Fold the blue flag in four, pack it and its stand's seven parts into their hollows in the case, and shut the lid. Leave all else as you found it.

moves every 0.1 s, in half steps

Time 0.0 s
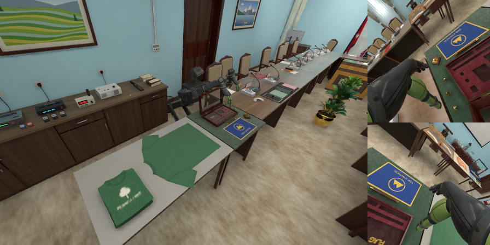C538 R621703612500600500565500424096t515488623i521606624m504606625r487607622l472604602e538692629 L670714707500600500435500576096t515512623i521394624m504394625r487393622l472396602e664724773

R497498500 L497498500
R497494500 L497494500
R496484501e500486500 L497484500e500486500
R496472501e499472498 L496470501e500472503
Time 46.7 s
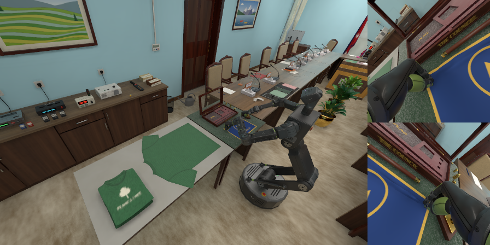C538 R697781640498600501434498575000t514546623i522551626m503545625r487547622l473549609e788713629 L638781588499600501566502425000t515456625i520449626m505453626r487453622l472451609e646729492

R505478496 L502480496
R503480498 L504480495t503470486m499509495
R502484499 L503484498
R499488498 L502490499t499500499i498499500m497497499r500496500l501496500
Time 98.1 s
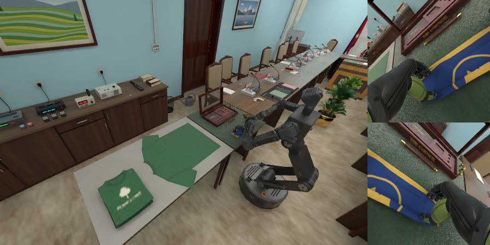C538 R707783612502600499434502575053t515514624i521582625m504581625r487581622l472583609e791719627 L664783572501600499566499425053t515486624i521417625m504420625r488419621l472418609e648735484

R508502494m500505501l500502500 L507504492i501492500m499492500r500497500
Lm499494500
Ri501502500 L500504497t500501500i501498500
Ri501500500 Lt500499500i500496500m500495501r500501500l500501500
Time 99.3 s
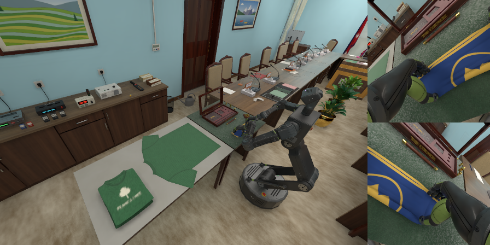C538 R709783611502600499434502575067t515506624i521588625m504588625r487589622l473588609e792719627 L665783571501600499566499425066t515493624i521412625m504412625r488412621l473410609e648735483

Rm500501501 Lt500502500
hold
Rl500501500
hold
Rt500498500i500502500m499504500r500502500l500502499 Lt500502500i500499500m500497501r500498500l499497499
R504502495t500494500i500506500m499509500r500506500l500506498 L504502495t500506500i500494500m500492501r500494500l499494498
R508502491m499510500r500505500 L507502490i500493500m500491501
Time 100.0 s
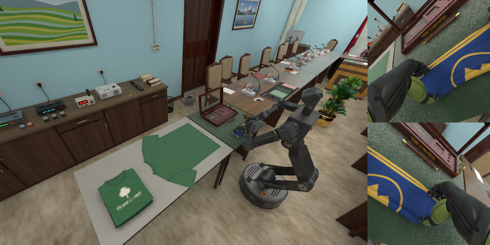C538 R709783610502600499434502575071t515504624i521591625m504590625r487591622l473591609e792719627 L666783570501600499566499425071t515496624i521410625m504411625r488409622l472409608e648735482

R507502492m500509500 L507502490i500496500m500491500
Rt500498500m500507500 L504504495t500503500m500492500
Li500501500
Rm500505501 Lt499503500
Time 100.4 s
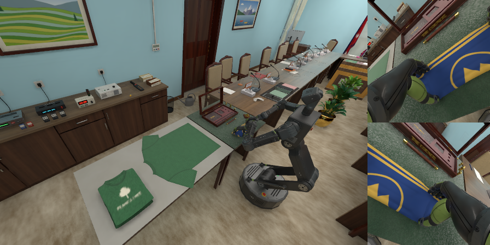C538 R710783609502600499434502575079t515501625i521594625m504595625r487594622l472595607e792719627 L666783569501600499566499425078t515499624i521406625m504406625r488406621l472405607e648736482

Lt499503500
Rt500498500 Lt499503500
R503502498t500494500i500505500m501511500r500506500l500505498 L502502496t500506500i500494500m500488500r500494500l500495498
R508502494m501511500 L507504492m500488500
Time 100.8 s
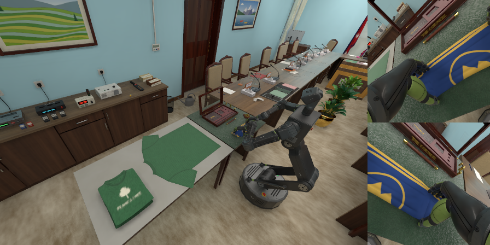C538 R710783609502600499434502575088t515496625i521597625m504600625r487598622l473597606e792719627 L667783569501600499566499425089t515505624i521402625m504400625r488402622l472403606e649736482

R508502494i500504500m501510500 L505504491m500489499
R505502496
Rm500503500
Lt500499500m500499500
Rm500501499 Lm500500501
Rm500500499 Lm500501501
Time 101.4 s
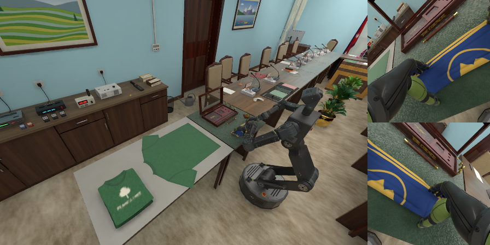C538 R711783608502600499434502575093t515494625i521600625m504604625r487600622l473599605e793719627 L667783568501600499566499425093t515506624i521400625m504395625r488400621l472401605e649736481

R501500502m500499500 L500500497i500501500m500502501
R502494499m499498500 L500496497m500502501
R502484499m499498501 L500486497m500503501
R500472500m500497501 L502474499m500504500
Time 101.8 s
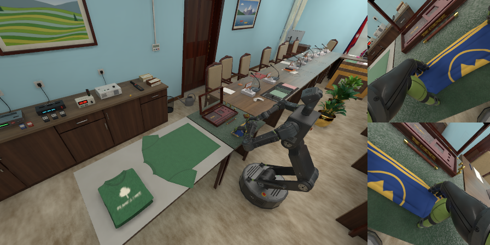C538 R711781608502600498434502575092t515494625i521600625m504602625r487600622l473599605e793719628 L667781568502600499566498425091t515506624i521401625m504398626r488400621l472401605e648735481

R501462502 L500462497i500499500
R505458504m500498500 L499456496
R506454505501500502500 L495452494501500502500m500501500e486476501
R509452505e510470510 L492452493
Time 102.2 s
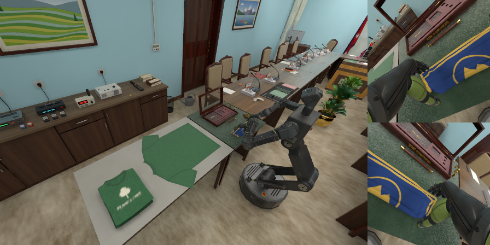C538 R712772609501600499434502575091t515494625i521600625m504600625r487600622l473599605e794714629 L666772567501600499566499425091t515505624i521400625m504400625r488400621l472401605e646732482

R508454504501500502500 L492456493501500502500
R508460504501500502500 L494462492
R505468504 L496470495
R504478502501500502500 L498480497501500502500
